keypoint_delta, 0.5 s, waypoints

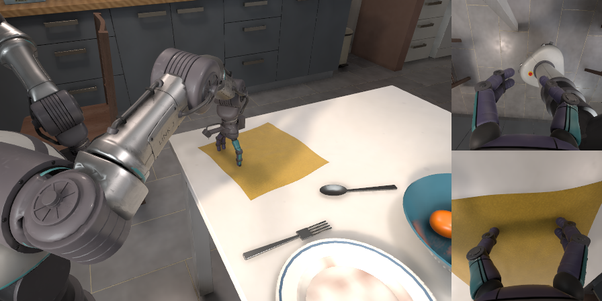R 2 459 623, 0 100 0, -55 0 84, 69, tips 0 -41 96, 8 40 97, -8 40 97. L -260 410 472, 16 98 11, 35 5 -93, 30, tips 0 21 96, 8 -20 97, -8 -20 97. Camera 1220, -1 58 81, 100 2 0

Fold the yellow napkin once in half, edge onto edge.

R442500532492500490508501510t500500500i500501500m500501500 L500500500502500496498500504i500500500m500500500
